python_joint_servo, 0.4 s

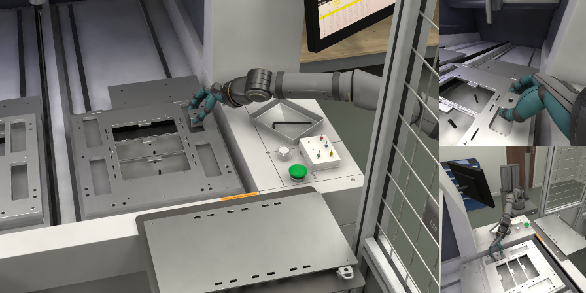R joints 40 65 17 36 -45 33 92, 651 -428 -4, 65 -1 -76, -2 -100 0, 35, tips 13 16 104, 17 63 105, 3 64 105. Torso joints 444. Camera 932 923 979, -20 -76 -62, -97 25 0
arm.servo_j([0.703, 1.129, 0.294, 0.625, -0.781, 0.580, 1.612])
arm.gripper.move(0.035)
arm.move_thumb(0.013, 0.016, 0.104)
arm.move_index(0.017, 0.063, 0.105)
arm.move_middle(0.003, 0.064, 0.105)
torso.move(0.444)

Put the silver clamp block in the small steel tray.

arm.servo_j([0.704, 1.124, 0.308, 0.600, -0.767, 0.607, 1.584])
arm.gripper.move(0.020)
arm.move_thumb(0.014, 0.035, 0.099)
arm.move_index(0.017, 0.050, 0.102)
arm.move_middle(0.004, 0.055, 0.103)
